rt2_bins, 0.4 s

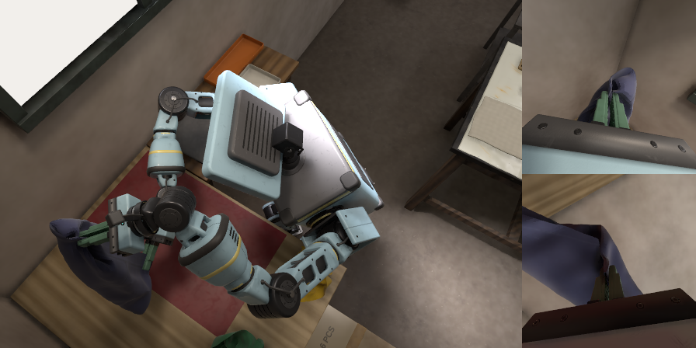R 621 98 294, 60 79 -15, -72 61 33, 3. L 644 106 642, 94 -18 -31, -18 -98 0, 6. Base. Camera 390 433 1364, -17 -40 -90, -92 39 0

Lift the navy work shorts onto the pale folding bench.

0 125 119 140 104 112 160 255 131 144 115 113 132 129 246 128 128 128
